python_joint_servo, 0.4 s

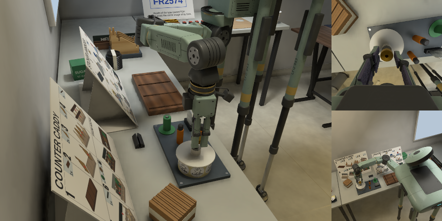R joints -20 102 -84 83 -79 98 -68, 488 505 127, 0 0 -100, -12 -99 0, 38. Torso joints 580. Base. Camera 748 1069 612, -23 -80 -55, -96 27 2
arm.servo_j([-0.345, 1.782, -1.459, 1.457, -1.374, 1.703, -1.190])
arm.gripper.move(0.038)
torso.move(0.580)
base.move(0.000, 0.000, 0.000)

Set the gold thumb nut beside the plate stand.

arm.servo_j([-0.345, 1.792, -1.470, 1.455, -1.363, 1.695, -0.890])
arm.gripper.move(0.020)
